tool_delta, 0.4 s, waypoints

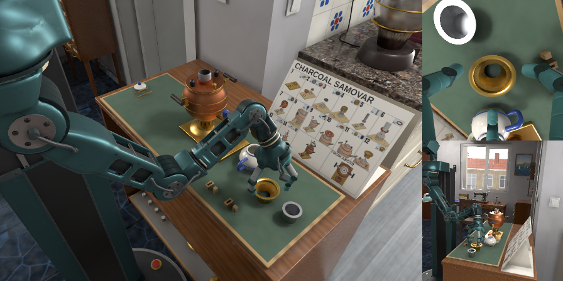R 166 691 587, 0 100 0, -94 0 35, 94, tips 0 -55 152, 48 28 152, -48 28 152. Base. Camera 778, 0 67 74, 100 0 0

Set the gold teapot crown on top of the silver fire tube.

R499499559501500500501t500501500i500499500m501500500 B500500500
